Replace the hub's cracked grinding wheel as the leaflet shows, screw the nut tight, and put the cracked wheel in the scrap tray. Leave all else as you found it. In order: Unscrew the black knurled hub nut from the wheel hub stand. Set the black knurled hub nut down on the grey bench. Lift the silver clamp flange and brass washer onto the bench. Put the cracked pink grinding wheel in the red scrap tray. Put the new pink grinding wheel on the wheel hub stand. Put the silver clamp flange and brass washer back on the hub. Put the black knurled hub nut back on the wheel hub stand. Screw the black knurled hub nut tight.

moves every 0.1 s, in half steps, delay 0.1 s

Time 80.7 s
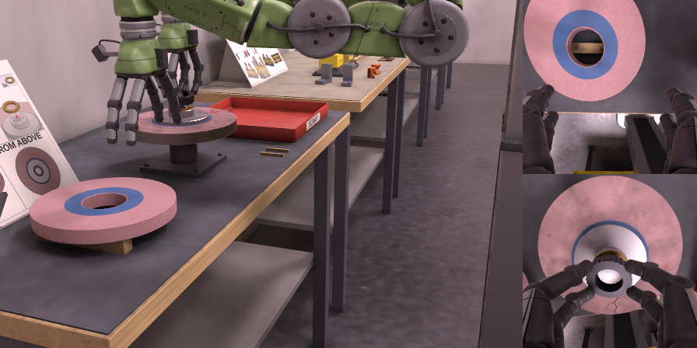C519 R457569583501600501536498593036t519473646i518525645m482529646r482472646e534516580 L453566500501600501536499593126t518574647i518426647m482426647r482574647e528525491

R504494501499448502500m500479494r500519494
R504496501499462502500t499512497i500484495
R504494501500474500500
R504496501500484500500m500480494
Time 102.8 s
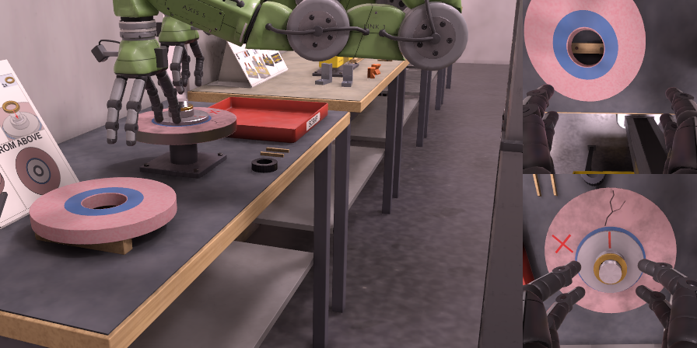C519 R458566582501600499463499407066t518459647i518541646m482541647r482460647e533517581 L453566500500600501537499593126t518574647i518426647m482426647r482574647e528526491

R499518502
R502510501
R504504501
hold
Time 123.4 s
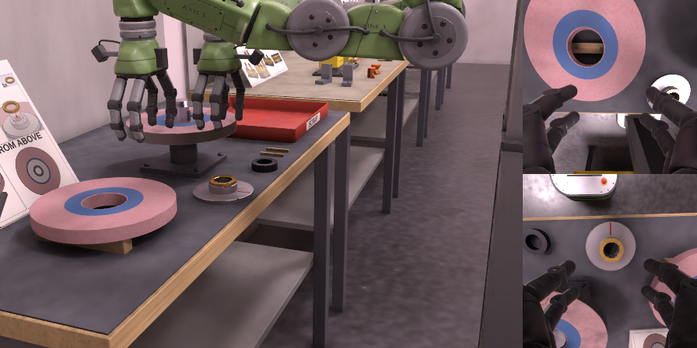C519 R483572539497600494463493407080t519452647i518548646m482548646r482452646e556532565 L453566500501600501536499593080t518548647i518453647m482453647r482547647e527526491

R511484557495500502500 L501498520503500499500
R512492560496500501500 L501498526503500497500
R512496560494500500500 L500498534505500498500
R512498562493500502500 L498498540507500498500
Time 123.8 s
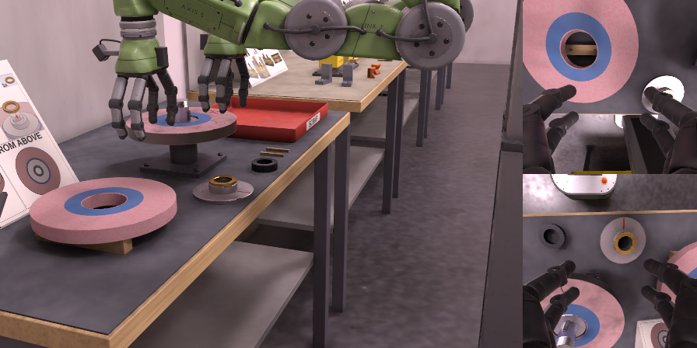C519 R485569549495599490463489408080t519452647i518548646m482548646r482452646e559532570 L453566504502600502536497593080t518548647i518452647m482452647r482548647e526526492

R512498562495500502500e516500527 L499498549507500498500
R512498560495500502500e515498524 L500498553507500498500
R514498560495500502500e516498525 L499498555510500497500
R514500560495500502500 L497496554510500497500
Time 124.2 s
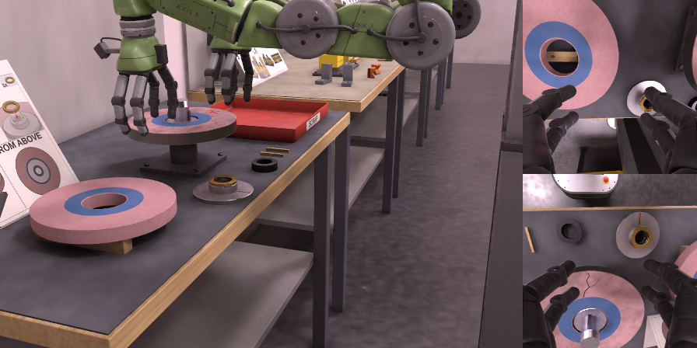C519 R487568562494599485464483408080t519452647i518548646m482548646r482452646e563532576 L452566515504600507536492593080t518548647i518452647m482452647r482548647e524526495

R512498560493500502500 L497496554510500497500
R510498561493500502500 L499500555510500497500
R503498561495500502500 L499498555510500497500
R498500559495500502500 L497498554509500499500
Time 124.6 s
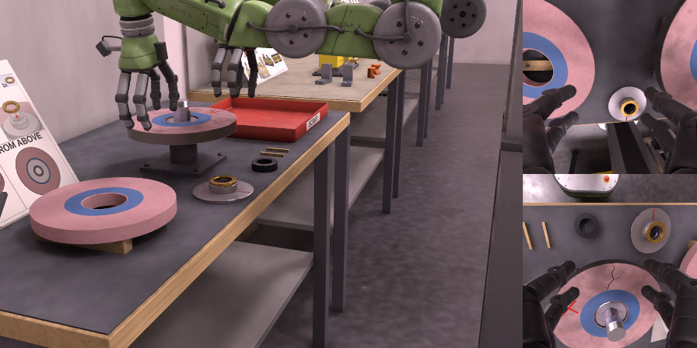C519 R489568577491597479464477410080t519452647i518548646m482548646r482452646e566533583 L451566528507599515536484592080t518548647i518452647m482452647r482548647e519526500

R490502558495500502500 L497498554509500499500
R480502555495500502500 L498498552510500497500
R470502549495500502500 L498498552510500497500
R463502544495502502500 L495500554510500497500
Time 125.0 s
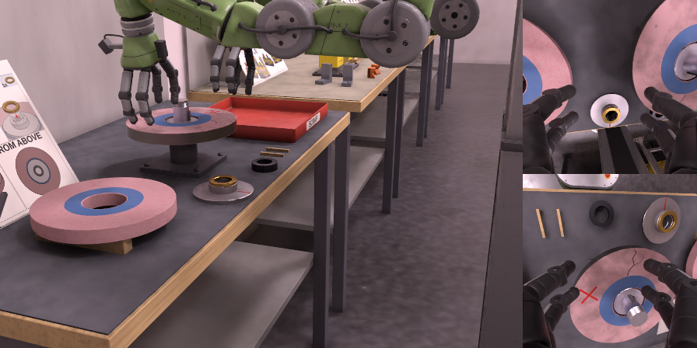C519 R486569588490596475465473410080t519452647i518548646m482548646r482452646e563532587 L450565539509598520536478591080t518548647i518452647m482452647r482548647e516527503

R460502541494502504500 L495498554510500497500
R457502537494500504500 L498498552510500497500
R455502537494500504500 L499502551510498497500
R455504535 L501508551510498497500
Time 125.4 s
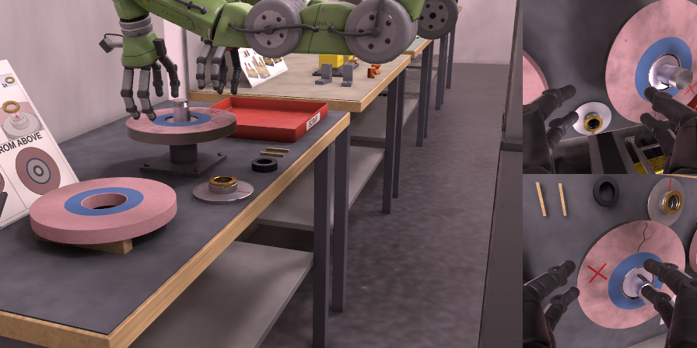C519 R475569597489595470465468412080t519452647i518548646m482548646r482452646e552530595 L448566552512596527535471589080t518548647i518452647m482452647r482548647e511527508

R459516530 L500524540
R465526526 L501538528
R479536516 L502544513
R493540508 L501540503
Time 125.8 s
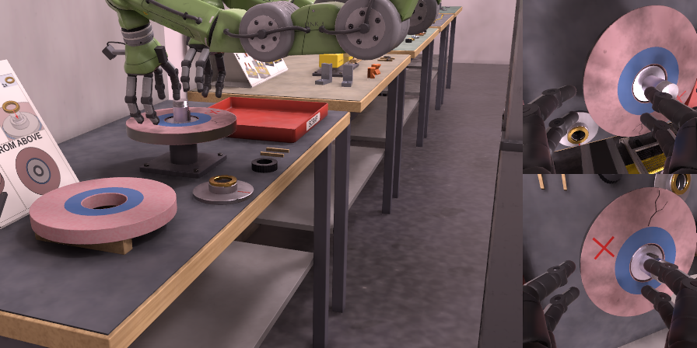C519 R467574604488594469465467413080t519452647i518548646m482548646r482452646e545529598 L448572560513595530534468588080t518548647i518452647m482452647r482548647e510531511

R500538500 L503534497
R503530499 L503526497
R503522499499500502500 L503520499
R503516499 L503514499
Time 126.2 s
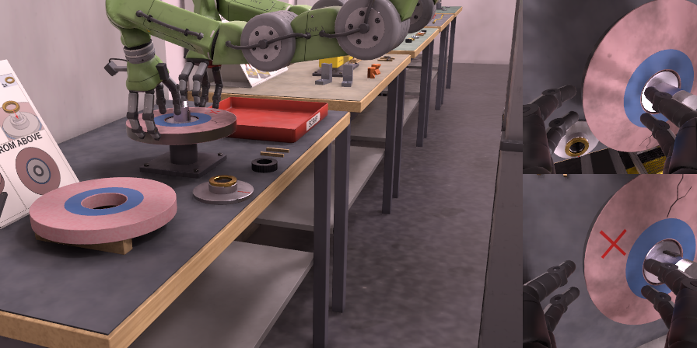C519 R466582605488594469465466413080t519452647i518548646m482548646r482452646e546532598 L448579560513595530534467588080t518548647i518452647m482452647r482548647e511534511

L503508499
R503502499
hold
hold
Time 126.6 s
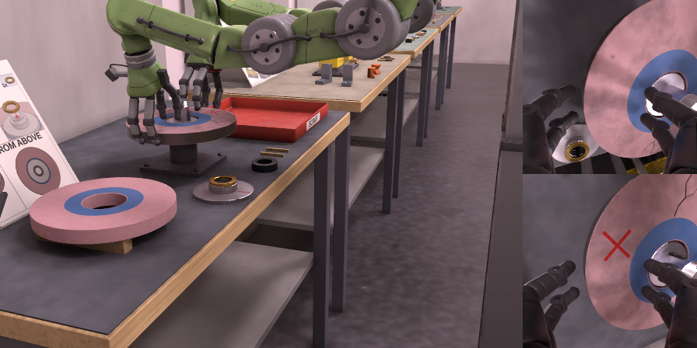C519 R466583605487594468465466413080t519452647i518548646m482548646r482452646e546533598 L448581560513595530534467588080t518548647i518452647m482452647r482548647e511534511

hold
hold
R503498497
Le501482498
L503498497
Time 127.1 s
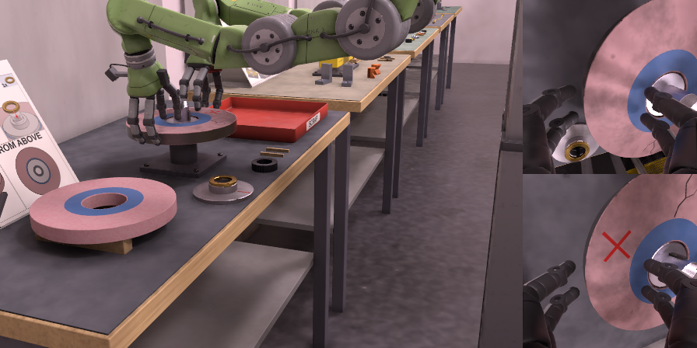C519 R466583604487594468465466413080t519452647i518548646m482548646r482452646e546533598 L448581560513595530534467588080t518548647i518452647m482452647r482548647e511534510

L503498497
Re496500501 Le497490501
hold
R501498496e494508500 L502498501e495506502
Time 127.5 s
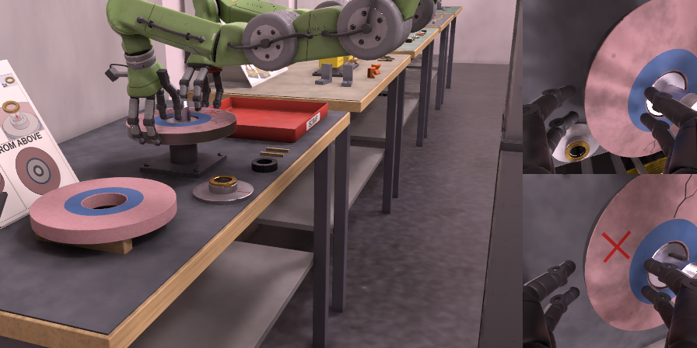C519 R466583604487594469465466413080t519452647i518548646m482548646r482452646e546533598 L448581560513595530534467588080t518548647i518452647m482452647r482548647e512532510

R499498491 L504498506e495510507
R498498489 L505498508e498502506
R498496489 L505496510
R499498491 L508500507
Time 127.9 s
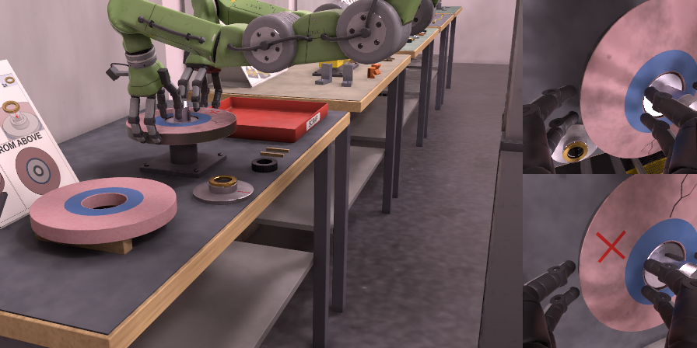C519 R465583603487594468465466413080t519452647i518548646m482548646r482452646e546534598 L448581562513595530534467588080t518548647i518452647m482452647r482548647e511533511

hold
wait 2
R501498496t499501500 L504498501i500501500m500501500
R499498491 L506498506
R498498487 L507498511
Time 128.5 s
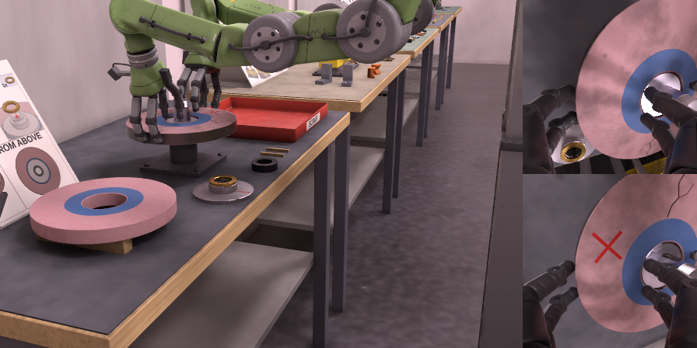C519 R465583602487594468465466413081t519451647i518548646m482548646r482452646e545534597 L449581563513595530534467588081t518548647i518451647m482451647r482548647e512533511

R498498487r500502501 L507498511
R498500489r500504501 L507498509i500505500m500505500
R498500489t500506500r500506501 L507500509i500507501m500507501
R498500487i500498500m500498500r500504500 L507500511i500509501m500509501
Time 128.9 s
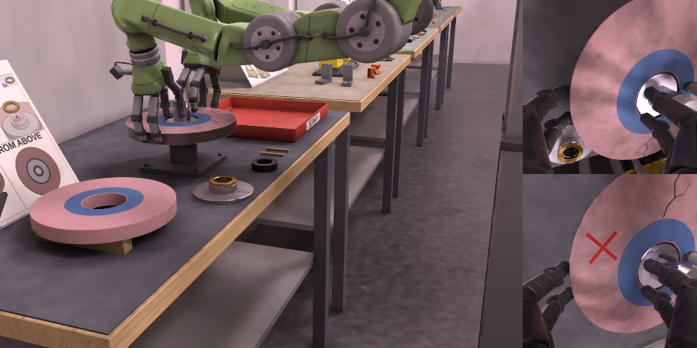C519 R464583601487594469465467413085t518447646i518548646m482548646r482447646e545534597 L449581564512595529534468589086t518548647i518446646m482446646r482548647e512533512

R497500484t500510501i500492500m500492500r500509501 L507500511i500511501m500511501
Rt500516501i500486500m500486500r500517501 L509500512i500514501m500514501
R498500487t500520500i500483499m500483499r500523500 L509500512i500516501m500516501
R497500484t500518500i500491499m500491499r500520500 L508500513i500517501m500518501
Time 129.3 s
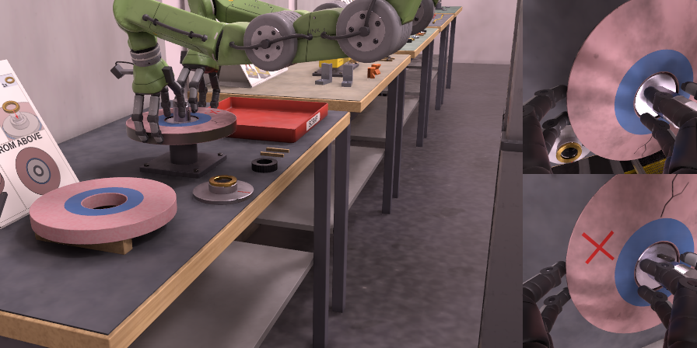C519 R464583600488595470464468412077t518445646i518538646m482538646r482445646e544534596 L450581565512595529534469589088t518548647i518444646m482443646r482548647e512533513

R497500480t500514500i500501500m500501500r500514501 Li500519501m500519501
Rt500512501i500507501m500507501r500511501 L510500512i500521501m500521501
Rt500511501i500509501m500509501r500509501 Li500523500m500523500
Rt500511501i500507500m500507500r500509501 Li500525500m500525500
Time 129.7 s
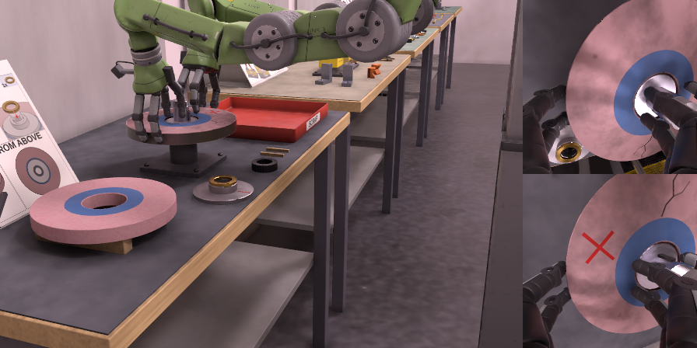C519 R464583600488595471464468412077t519443646i518537647m482537647r482444646e544534596 L450581565511595528534470589089t518548647i518443646m482443646r482548647e512533513

Rt500511501i500506500m500506500r500509501 Li500526500m500526500
Rt500511501r500509501 Li500527500m500527500
Ri500503500m500503500r500509501 L509500516i500528499m500528499
Rt499513501i500501500m500501500r500511501 Li500528499m500529499
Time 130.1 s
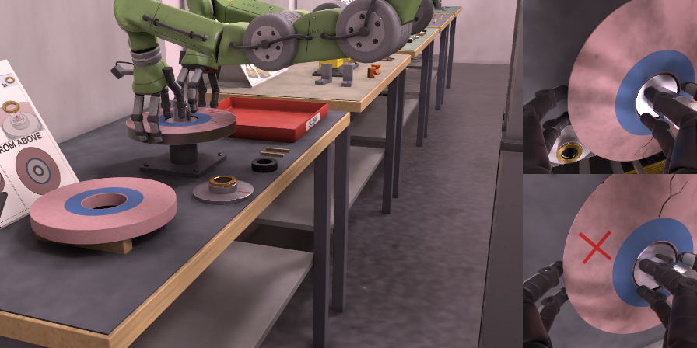C519 R464583599488595471464468412086t519441645i518543647m482543647r482441645e544534596 L449581564511595528534470589087t518548647i518445646m482445646r482548647e512533513

Rt499517501i500496500m500496500r500516502 Li500529499m500529499
R500502489t500520502i500491500m500491500r500521502 L511498517i500529499m500530499
Rt500522501i500490499m500490499r500523501 Li500530498m500531498
R499502485t500520501i500495499m500495499r500520501 L511498521i500530498m500531498
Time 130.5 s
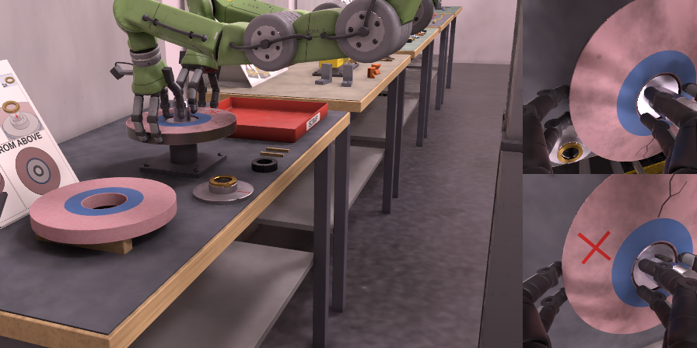C519 R464583599488595471464468412081t519441646i518538647m482538647r482441645e544534596 L449581564511595528533470589084t518548647i518448646m482447646r482548647e512533513

Rt500516501i500501500m500502500r500516501 L513498522i500531498m500532498
Rt500514501i500506501m500506501r500513502 Li500532498m500533498
Rt500513501i500507501m500507501r500512502
Ri500506500m500506500r500511501 Li500533497m500534497
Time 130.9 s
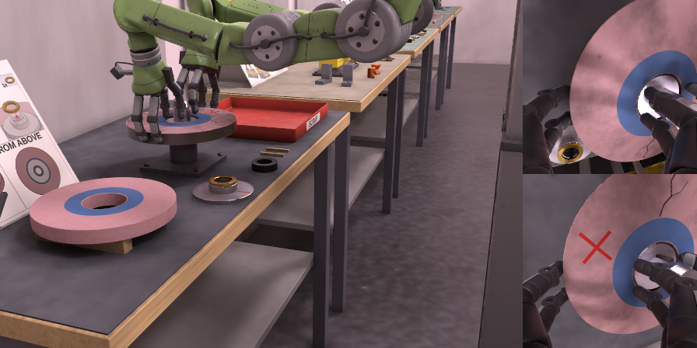C519 R464583599488595471464469412082t519440645i518539647m482539647r482441645e544534596 L449581564511595528533470589084t518548647i518448646m482448646r482548647e512533513

R500500487t499513502i500504500m500504500r500511502 L513496522i500533497m500535497
L513494522i500534497
R500498487t500517502i500498500m500498500r500516502 Lm500536497
R500498489t500521501i500492499m500492499r500522501 L515492524i500534496m500536496
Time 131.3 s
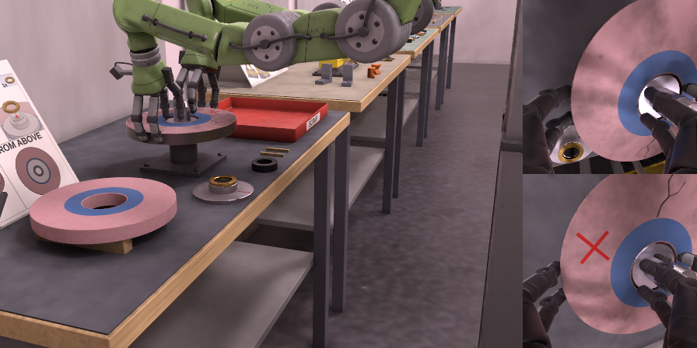C519 R464583599488595471464469412089t519438645i518543647m482543647r482438645e544534596 L449581564511595528533470589083t518548647i518450646m482449646r482548647e512533513

R500496489t500526501i500486499m500486499r500528501 L515490524i500534496
Ri500490499m500490499r500527501 L515488524
R500492487t499521501i500499500m500498500r500522502 Li500535496m500536495
Rt499517501i500506501m500506501r500517502 L515486524m500537495
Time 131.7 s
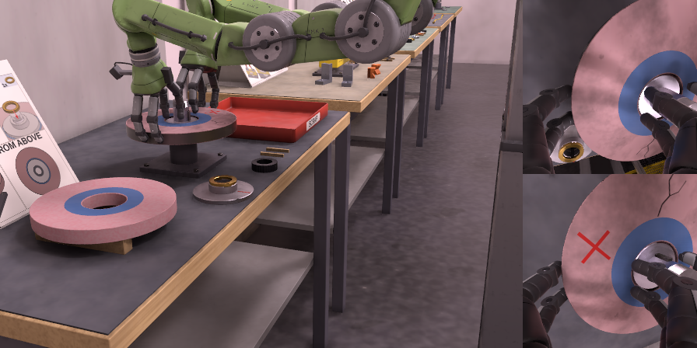C519 R464583599488595471464468412075t519441646i518531646m482532646r482441645e544534596 L449581564512595528533470589083t518548647i518450646m482449646r482548647e512533513

R499490485t500515501i500509501m500509501r500514501 L515484524i500536495
R500488487t500515501i500508500m500508500r500513501 L515484524m500538495
Rt500514501i500506500m500506500r500512501 L515482523m500538494
R500488489i500505500m500505500r500512502 Li500537495m500539494
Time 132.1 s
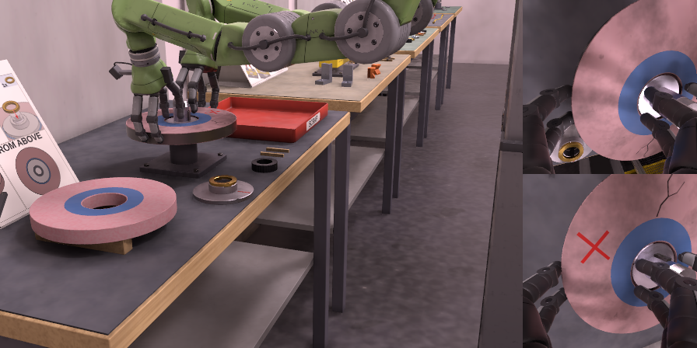C519 R464583599488595470464468412085t519439645i518540647m482540647r482439645e545534596 L449581564512595528533470589082t518548647i518450647m482449647r482548647e512533513

R502486490i500503500m500503500 L515480524
R502484490t499517502i500498500m500498500r500516502 Li500537494
Rt499522502i500492500m500492500r500523502 L515478524m500539493
R501484492t500527501i500486499m500486499r500529501 L515476524i500537494
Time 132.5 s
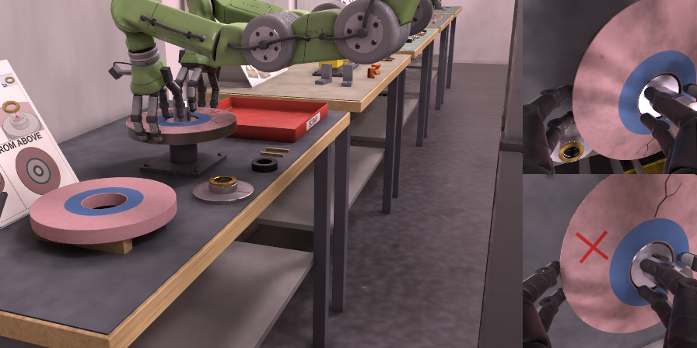C519 R464582598488595470464467412090t519437645i518543647m482543647r482438645e545534596 L449581564512595528533469589082t518548647i518450647m482450647r482548647e512533513

R502482490i500488499m500488499r500529501 L515476524m500540493
Rt500522501i500496500m500497500r500524501 L516476525
R498480487t499518501i500505501m500505501r500519501 Li500538494
Rt499516501i500509501m500509501r500516501 L515478523i500538493
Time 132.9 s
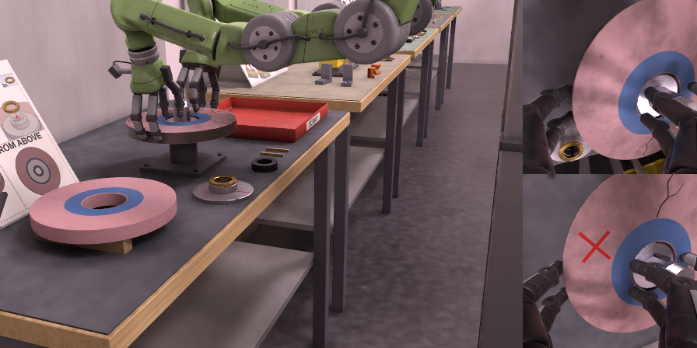C519 R464582599488594469464467413074t519440646i518531646m482531646r482441646e545534596 L449580564512595528533469589082t518548647i518450647m482450647r482548647e512533513

R500482487t499515501i500509500m500509500r500514501
R502482490t500515501i500507500m500507500r500513501 Li500538493
Rt500514501i500505500m500505500r500512501 Li500538493m500540493
Rt500515501m500502500r500514501
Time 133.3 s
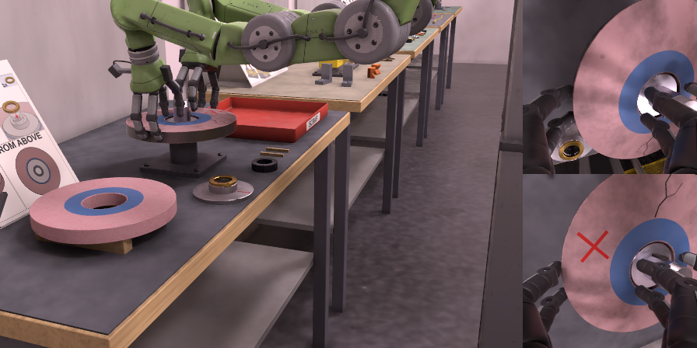C519 R464582599488594469465467413085t519439646i518540647m482541647r482439646e545534596 L449580563512595528533469589081t518548647i518451647m482450647r482548647e512533512

Rt500518501i500497500m500497500r500518501 Li500538493
Rt499522501i500491499m500491499r500524501
Rt499524501i500490499m500490499r500525501 L515482524
R501490492t499521501i500495499m500495499r500522501 L515486524
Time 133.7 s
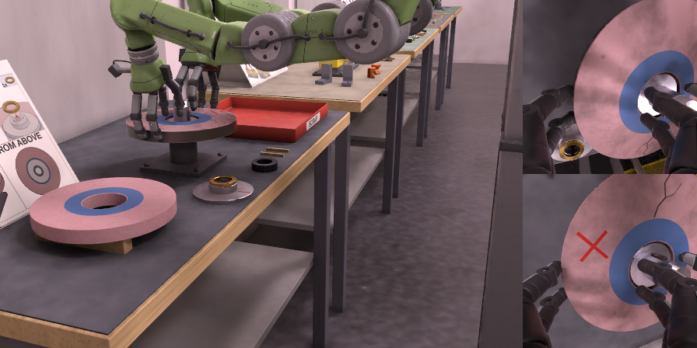C519 R464582599488594469465467413081t519439645i518537646m482537646r482440645e545534596 L449580563512595528533469589081t518548647i518451647m482451647r482548647e512533512

R501494492t500518501i500502500m500502500r500518501 L515490523
R502498494t500516501i500506501m500506501r500515501 L514494520
R504502499t500514501i500508501m500508501r500512501 L511498517
R508504507t500512501i500507500m500507500r500511501 L512500515
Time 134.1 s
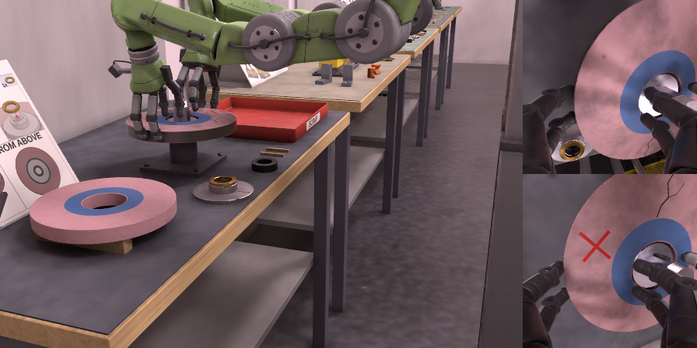C519 R464582599488594470465467412079t519442646i518537646m482537646r482442646e545534596 L449580563512595528533469589079t518548647i518453646m482453647r482548647e512533512

R510504514i500505500m500505500r500509501 L510500514m500535493
R513504517t500508501r500506501 L509498512i500530494m500532493
R513502517i500503500m500503500 L509494510i500527495m500529494
R512500515r500501500 L510492512i500523496m500524495
